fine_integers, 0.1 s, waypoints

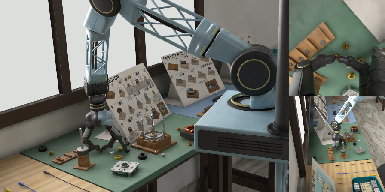R 709 -136 815, -1 0 -100, -83 -56 1, 7, tips 0 -18 158, 30 111 168, 0 12 160, -30 102 172. Base. Camera -184 1257 1524, 42 -86 -29, -90 -42 -6
70914,-13621,81506,27720,-14687,-68,668,0,-1788,15840,3034,11105,16817,0,1210,16027,-3034,10249,17239,0,0,0

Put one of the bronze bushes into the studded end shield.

70817,-13694,81900,27742,-14722,-8,0,0,-1384,15643,3034,11162,16775,0,624,15741,-3034,10065,17338,-6,0,-5
